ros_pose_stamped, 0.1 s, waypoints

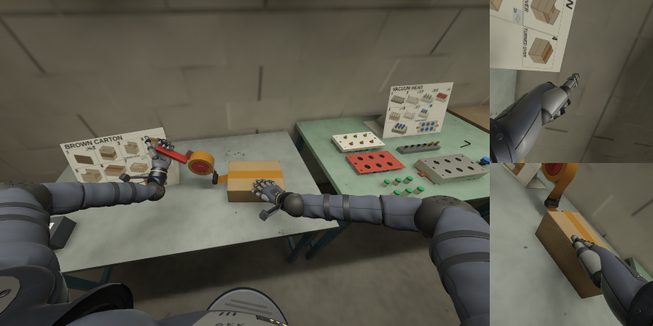R 507 -20 858, 11 7 -99, 82 56 13, 29, tips 56 104 74, 27 142 99, 5 153 102, -17 145 97, -40 123 85. L 605 416 1100, 61 -30 73, -72 -59 36, 0, tips 68 -93 80, 22 -50 78, 5 -43 72, -11 -40 69, -29 -44 71. Base. Head 9 47. Camera 126 12 1513, 67 11 -73, 16 -99 0
right_pose: {position: {x: 0.5072, y: -0.0204, z: 0.8584}, orientation: {x: 0.465, y: 0.883, z: 0.055, w: 0.031}}
right_gripper: {position: 0.0291}
right_thumb: {thumb_x: 0.0557, thumb_y: 0.1038, thumb_z: 0.0740}
right_index: {index_x: 0.0268, index_y: 0.1424, index_z: 0.0985}
right_middle: {middle_x: 0.0047, middle_y: 0.1535, middle_z: 0.1020}
right_ring: {ring_x: -0.0171, ring_y: 0.1450, ring_z: 0.0973}
right_little: {little_x: -0.0398, little_y: 0.1229, little_z: 0.0845}
left_pose: {position: {x: 0.6054, y: 0.4158, z: 1.1000}, orientation: {x: 0.365, y: 0.019, z: 0.815, w: 0.450}}
left_gripper: {position: 0.0000}
left_thumb: {thumb_x: 0.0677, thumb_y: -0.0933, thumb_z: 0.0799}
left_index: {index_x: 0.0221, index_y: -0.0503, index_z: 0.0779}
left_middle: {middle_x: 0.0048, middle_y: -0.0430, middle_z: 0.0719}
left_ring: {ring_x: -0.0113, ring_y: -0.0401, ring_z: 0.0691}
left_little: {little_x: -0.0288, little_y: -0.0436, little_z: 0.0714}
base: {forward: 0.0000, left: 0.0000, turn_left: 0.000}
head: {pan: 0.158, tilt: 0.820}

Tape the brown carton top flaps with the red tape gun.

right_pose: {position: {x: 0.5112, y: -0.0217, z: 0.8613}, orientation: {x: 0.468, y: 0.883, z: 0.025, w: 0.015}}
right_gripper: {position: 0.0115}
right_thumb: {thumb_x: 0.0564, thumb_y: 0.1041, thumb_z: 0.0741}
right_index: {index_x: 0.0269, index_y: 0.1435, index_z: 0.0963}
right_middle: {middle_x: 0.0070, middle_y: 0.1368, middle_z: 0.1172}
right_ring: {ring_x: -0.0181, ring_y: 0.1454, ring_z: 0.0971}
right_little: {little_x: -0.0399, little_y: 0.1229, little_z: 0.0845}
left_pose: {position: {x: 0.6008, y: 0.4575, z: 1.1437}, orientation: {x: 0.366, y: 0.026, z: 0.813, w: 0.452}}
left_thumb: {thumb_x: 0.0640, thumb_y: -0.0952, thumb_z: 0.0797}
left_index: {index_x: 0.0222, index_y: -0.0501, index_z: 0.0748}
left_middle: {middle_x: 0.0051, middle_y: -0.0444, middle_z: 0.0675}
left_ring: {ring_x: -0.0115, ring_y: -0.0414, ring_z: 0.0665}
left_little: {little_x: -0.0288, little_y: -0.0444, little_z: 0.0711}
base: {forward: 0.0000, left: 0.0000, turn_left: 0.001}
head: {pan: 0.149, tilt: 0.819}
